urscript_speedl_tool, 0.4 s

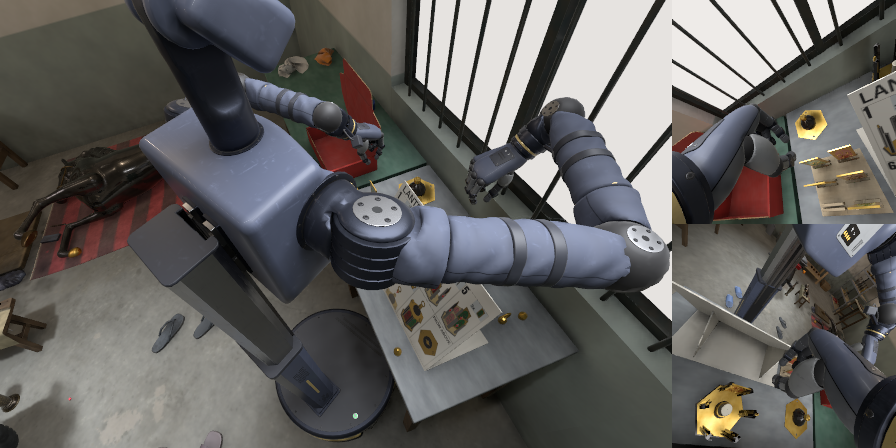R 262 609 499, -7 100 3, -98 -6 -18, 7, tips 15 31 125, 16 62 125, 6 43 74, -10 40 66, -21 39 60. L 21 658 733, 5 100 3, -86 6 -51, 8, tips 16 -29 124, 16 -60 124, 6 -44 74, -10 -40 66, -21 -39 59. Base. Camera 1733, -11 79 60, 99 14 0

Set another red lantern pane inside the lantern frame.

speedl(in_tool([0.000, 0.000, 0.000, 0.00, 0.00, 0.00]), a=5) # right
rq_move(236) # right
set_thumb([0.000, 0.000, 0.000]) # right
set_index([0.000, 0.000, 0.000]) # right
set_middle([0.000, 0.000, 0.000]) # right
set_ring([0.000, 0.000, 0.000]) # right
set_little([0.000, 0.000, 0.000]) # right
speedl(in_tool([0.108, 0.015, 0.200, 0.02, -0.01, 0.11]), a=5) # left
rq_move(228) # left
set_thumb([-0.001, -0.004, -0.001]) # left
set_index([0.000, 0.000, 0.000]) # left
set_middle([0.000, 0.000, 0.000]) # left
set_ring([0.000, 0.000, 0.000]) # left
set_little([0.000, 0.000, 0.000]) # left
set_base([0.000, 0.000, 0.000])
